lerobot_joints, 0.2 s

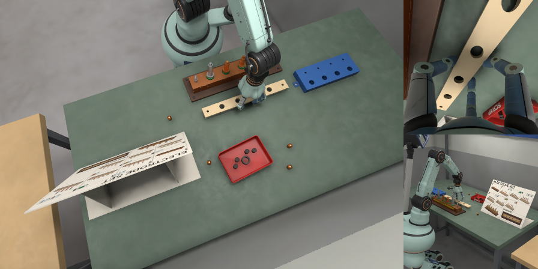R joints -20 10 115 -5 46 14, 375 143 24, 0 1 -100, 99 17 0, 49, tips 0 -36 147, 26 17 145, -26 17 145. Torso joints 166. Base. Camera 716 -91 760, -30 4 -95, 19 98 -2
{"j1.pos": -20.3, "j2.pos": 9.5, "j3.pos": 114.5, "j4.pos": -4.6, "j5.pos": 45.6, "j6.pos": 13.7, "grip.pos": 35, "thumb_x.pos": 0.0, "thumb_y.pos": -35.9, "thumb_z.pos": 146.5, "index_x.pos": 26.2, "index_y.pos": 17.1, "index_z.pos": 145.1, "middle_x.pos": -25.9, "middle_y.pos": 17.1, "middle_z.pos": 145.4, "t1.pos": 165.8, "forward.pos": 0.0, "left.pos": 0.0, "turn_left.pos": 0.0}

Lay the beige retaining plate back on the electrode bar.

{"j1.pos": -20.4, "j2.pos": 8.5, "j3.pos": 114.0, "j4.pos": -4.5, "j5.pos": 47.1, "j6.pos": 13.6, "grip.pos": 24, "thumb_x.pos": 0.0, "thumb_y.pos": -22.9, "thumb_z.pos": 143.5, "index_x.pos": 21.2, "index_y.pos": 7.1, "index_z.pos": 143.1, "middle_x.pos": -20.9, "middle_y.pos": 7.1, "middle_z.pos": 143.4, "t1.pos": 165.8, "forward.pos": 0.1, "left.pos": 0.1, "turn_left.pos": 0.0}
